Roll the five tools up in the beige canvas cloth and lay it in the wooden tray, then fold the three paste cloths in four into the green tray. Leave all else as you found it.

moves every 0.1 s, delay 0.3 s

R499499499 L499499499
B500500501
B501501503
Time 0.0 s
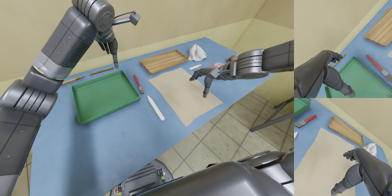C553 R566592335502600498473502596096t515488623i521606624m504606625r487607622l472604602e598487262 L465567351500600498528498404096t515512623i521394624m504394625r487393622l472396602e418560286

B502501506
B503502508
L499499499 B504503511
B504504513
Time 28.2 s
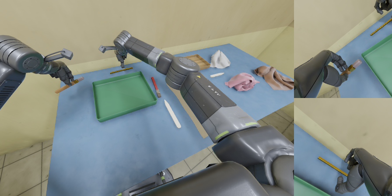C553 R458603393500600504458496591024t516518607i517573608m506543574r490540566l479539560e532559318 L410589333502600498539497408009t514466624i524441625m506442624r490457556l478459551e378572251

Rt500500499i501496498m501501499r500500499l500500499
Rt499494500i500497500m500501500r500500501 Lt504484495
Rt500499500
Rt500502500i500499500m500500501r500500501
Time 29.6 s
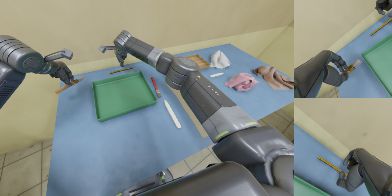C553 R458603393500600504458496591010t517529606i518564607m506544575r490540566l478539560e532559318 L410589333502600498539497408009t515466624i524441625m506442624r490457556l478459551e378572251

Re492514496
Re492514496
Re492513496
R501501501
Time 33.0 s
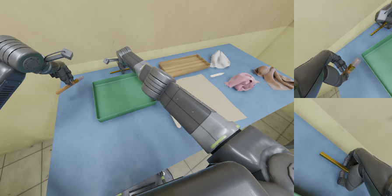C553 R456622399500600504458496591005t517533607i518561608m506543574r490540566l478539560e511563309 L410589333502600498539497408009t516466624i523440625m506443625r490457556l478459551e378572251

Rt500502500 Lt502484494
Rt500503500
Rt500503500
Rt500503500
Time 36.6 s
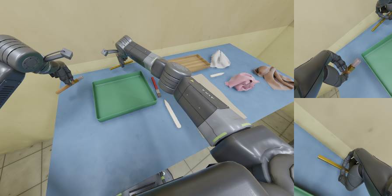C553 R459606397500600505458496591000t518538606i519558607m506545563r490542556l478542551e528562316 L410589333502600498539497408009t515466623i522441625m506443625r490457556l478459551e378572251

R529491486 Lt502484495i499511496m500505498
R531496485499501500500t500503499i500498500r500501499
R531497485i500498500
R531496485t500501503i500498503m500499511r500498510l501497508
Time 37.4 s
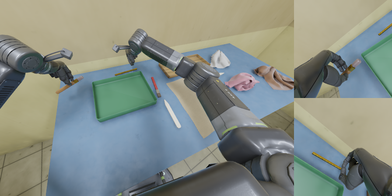C553 R479598387500600505459496591000t518541606i519554608m506543571r490540563l479539557e557565320 L410589333502600498539497408009t515466624i523441625m506442625r490457556l478459551e378572251

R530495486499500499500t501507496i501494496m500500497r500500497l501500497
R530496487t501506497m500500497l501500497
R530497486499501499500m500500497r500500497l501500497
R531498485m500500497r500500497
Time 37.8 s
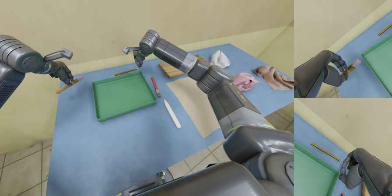C553 R490597382500600504459496591000t518542606i519553608m506544572r490540564l479539558e570567318 L410589333502600498539497408009t515466624i523441625m506442625r490457556l478459551e378572251

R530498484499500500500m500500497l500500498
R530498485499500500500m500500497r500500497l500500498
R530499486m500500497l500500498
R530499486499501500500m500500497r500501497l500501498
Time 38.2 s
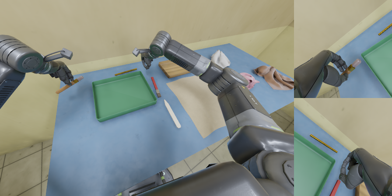C553 R502596376501600503459497591000t518542606i519553608m507544568r490540561l479539555e581567314 L410589333502600498539497408009t515466624i523441625m506442625r490457556l478459551e378572251

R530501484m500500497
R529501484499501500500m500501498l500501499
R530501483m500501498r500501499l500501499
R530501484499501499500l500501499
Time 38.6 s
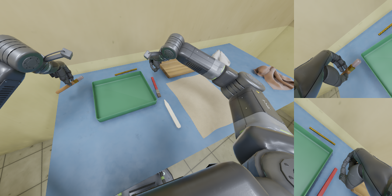C553 R514597371501600503460498592000t518542606i519553608m507544565r490541558l479540552e593568308 L409589333502600498539497408009t515466624i523441625m506442625r490457556l478459551e378572251

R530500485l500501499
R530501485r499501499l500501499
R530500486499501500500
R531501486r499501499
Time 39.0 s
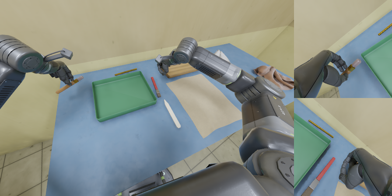C553 R524597365501600502461499592000t518542606i519553608m507545563r490542557l478541551e601567303 L409589333502600498539497408009t515466624i523441625m506442625r490457556l478459551e378572251

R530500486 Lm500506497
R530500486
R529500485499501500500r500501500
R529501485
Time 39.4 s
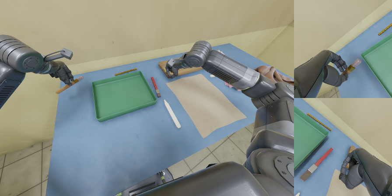C553 R537598359501600501462499593000t518542606i519553608m507545563r489543556l478542551e613564292 L409589333502600498539497408009t515466624i523441625m506442625r490457556l478459551e377572251

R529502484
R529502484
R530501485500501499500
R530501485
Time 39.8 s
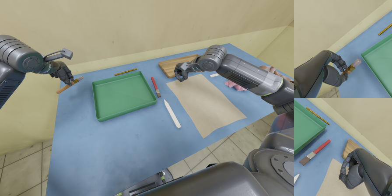C553 R548599354501600500463500593000t518542606i519553608m507545563r490543556l478542551e620561284 L409589333502600498539497408009t515466624i523441625m507442625r490457556l478459551e377572251

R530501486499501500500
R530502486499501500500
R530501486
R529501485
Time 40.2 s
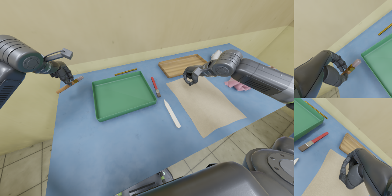C553 R561600348502600500464500593000t518542606i519553608m507545563r490543556l478542551e628553270 L409589333501600498539497408009t515466624i523441625m507442625r490457556l478459551e377572251

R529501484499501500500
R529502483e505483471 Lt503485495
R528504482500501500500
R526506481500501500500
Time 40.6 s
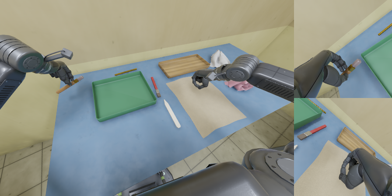C553 R571601344502600500465501594000t518542606i519553608m507545563r490543556l478542551e631547261 L409589333501600498539497408009t515466624i523441625m507442625r490457556l478459551e377572251

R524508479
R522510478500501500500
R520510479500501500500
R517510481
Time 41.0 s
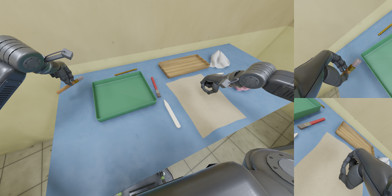C553 R582603337502600499466502594000t518542606i519553608m507545563r490543556l478542551e633540249 L409589334501600498539497408009t515466624i523441625m507443625r490457556l478459551e377572252

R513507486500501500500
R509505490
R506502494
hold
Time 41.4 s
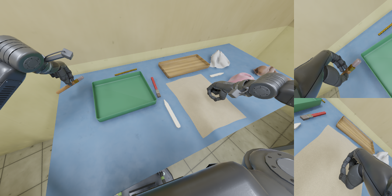C553 R590608329502600499467502594000t518542606i519553608m507545563r490543556l478542551e632534240 L409589334501600498539497408009t515466624i523441625m507443625r490457556l478459551e377572252

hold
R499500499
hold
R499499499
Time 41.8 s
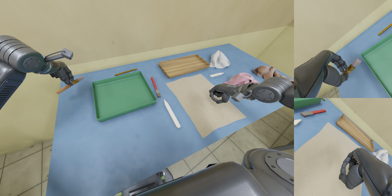C553 R592609327502600499468501595000t518542606i519553608m507545563r490543556l478542551e632532237 L409589334501600498539497408009t515466624i523441625m507443625r490457556l478459551e377572252

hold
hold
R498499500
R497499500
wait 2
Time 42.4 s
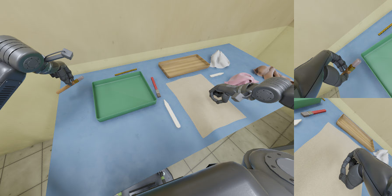C553 R592609327502600499468501595000t518542606i519553608m507545563r490543556l478542551e632532237 L409589334501600498539498408009t515466624i523441625m507443625r490457556l478459551e377572252

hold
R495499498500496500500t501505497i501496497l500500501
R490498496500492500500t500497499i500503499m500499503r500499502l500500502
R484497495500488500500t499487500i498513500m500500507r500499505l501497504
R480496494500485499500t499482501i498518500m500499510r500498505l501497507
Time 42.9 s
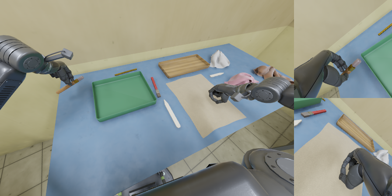C553 R591609327502600499467501594000t518542606i519553608m507545563r490543556l478542551e632532237 L409589334501600498539497408009t515466624i523441625m507443625r490457556l478459551e377572252

R478497493500484500500m499500509l501499504
R477498493500483500500t500490501r500500502l500500502
R477498494500483500500t500496499r500500502l500500502
R477497494500483500500t500498499 Lt503484495m499507496
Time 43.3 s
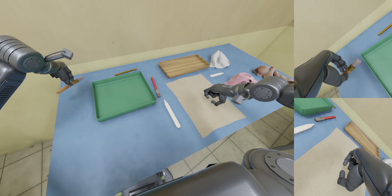C553 R584608325502600499450502586014t517527607i517569607m507544572r490541561l478539557e632533239 L409589333501600498539497408009t515466624i523441625m507443625r490457556l478459551e377572252

R478497494500484500500r500500502
R478497494500483500500r500500502l501500501
R478498493500483500500l501500501
R478498493500483501500
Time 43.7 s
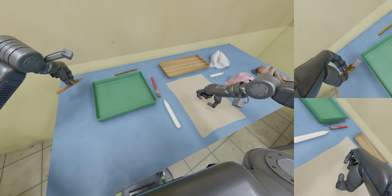C553 R575608322503600500431502573020t517523606i517571607m506544575r490541563l478539559e632536242 L409589333501600498539497408009t516466624i523441625m506443624r490457556l478459551e377572252

R478498493500483501500r500499501
R478498494500483500500
R478497494500483500500r500499501
R477497494500483500500
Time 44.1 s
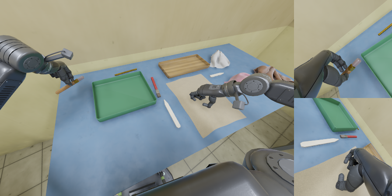C553 R566607320502600501416501555020t517523606i517571607m506544575r490541565l479539560e633539247 L409589333501600498539497408009t516466624i523441625m506443624r490457556l478459551e377572252

R477497493500483500500
R477498493500483500500 Li499510496m500505497
R478498494500484500500
R478500495499484500500
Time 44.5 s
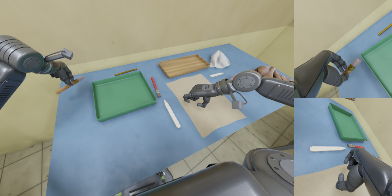C553 R557607317502600501406502534020t517523606i517571607m506544575r490540566l479539560e632544254 L409589333501600498539497408009t516466624i523441625m506443624r490457556l478459551e377572252

R478503495500483500500
R479506494500483500500
R480508493500483500500
R479509493500483500500
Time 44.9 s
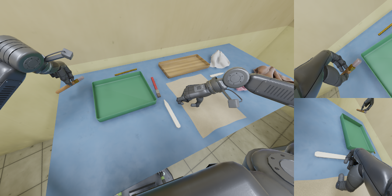C553 R548607315502600501401502511020t517523606i517571607m506544575r490540566l479539560e631549263 L409589333501600498539497408009t516466624i524441625m506442624r490457556l478459551e377572252

R480510494500484500500
R481510495500484500500
R483509495500485500500
R485508495500487500500
